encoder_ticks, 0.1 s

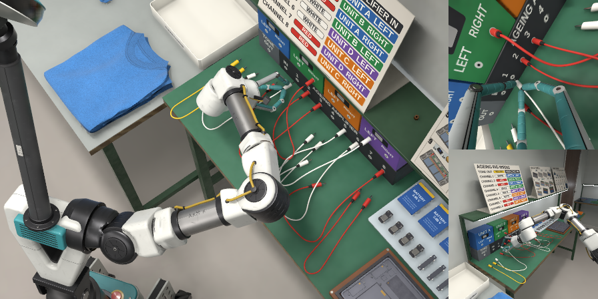R joints -19 119 44 110 -119 73 84, 723 -432 31, 64 -44 -64, -52 36 -77, 12, tips 0 -24 199, 6 0 196, -7 0 197. Torso joints 120. Base. Camera -341 -786 1829, 41 22 -89, 33 -94 -9
1830,3406,2546,3300,689,2876,3005,12,0,-24,199,6,0,196,-7,0,197,120,0,0,2048

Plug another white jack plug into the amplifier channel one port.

1827,3404,2544,3284,688,2861,2990,16,0,-24,199,-10,-2,190,9,-2,191,120,0,0,2048
